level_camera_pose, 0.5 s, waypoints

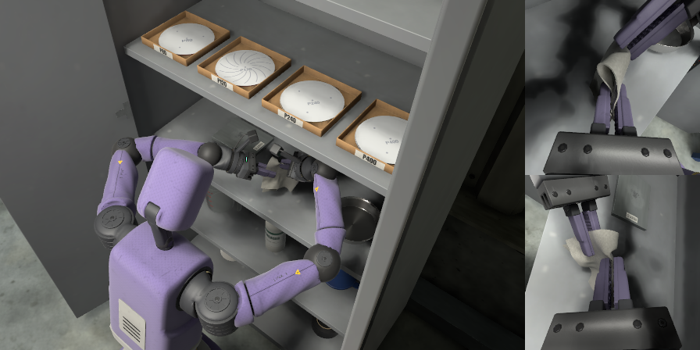R 58 972 897, -49 58 65, 32 -57 76, 3. L 21 1014 907, 91 41 2, 2 0 -100, 5. Camera 1110, 0 75 66, 100 0 0
R515743474451558565532443576003 L505754477591541502502500400005

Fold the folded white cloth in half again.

R515743474451558565532443575005 L504757477591542502502500400009
